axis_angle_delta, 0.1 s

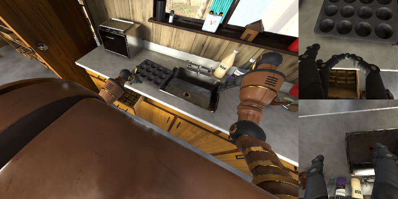R 699 -237 367, 0 0 -100, 0 100 0, 126, tips 0 -75 145, 23 74 147, 0 74 147, -23 74 147. L 600 414 244, 62 7 -78, -4 -99 -12, 8, tips 0 12 144, 23 -77 145, 0 -13 146, -23 -77 145. Camera 112 34 881, 48 26 -84, 49 -87 0

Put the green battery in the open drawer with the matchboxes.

right position: 0.0 0.0 0.0; rotation: -0.40 -0.89 -0.22 0.1
left position: -4.4 2.1 -1.0; rotation: -0.19 0.32 0.93 2.9; gripper: 0.0; thumb: 0.0 -1.3 -0.7; index: 0.0 0.0 0.0; middle: 0.0 2.2 -1.1; ring: 0.0 0.0 0.0
